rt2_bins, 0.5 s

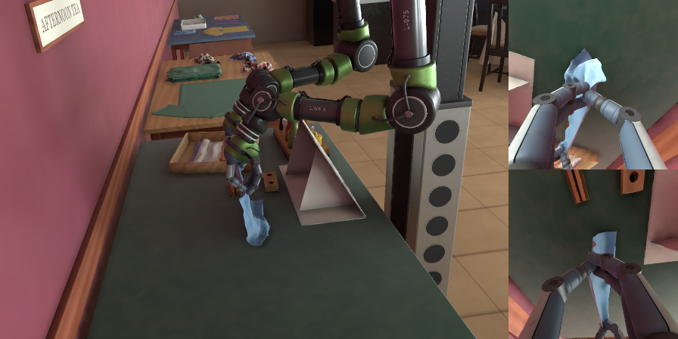R 395 -106 166, 5 7 -100, -100 9 -5, 0, tips 0 -4 145, 12 0 145, -12 5 147. L 403 73 167, 6 -7 -100, 96 28 4, 0, tips 0 -3 143, 12 -14 147, -12 -15 144. Base. Camera 454 1189 743, -7 -90 -42, -99 11 -7

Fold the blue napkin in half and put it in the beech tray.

0 148 128 111 129 120 128 255 128 128 128 128 128 128 128 128 128 148 128 111 129 120 128 255 128 128 128 128 128 128 128 128 128 128 128 128
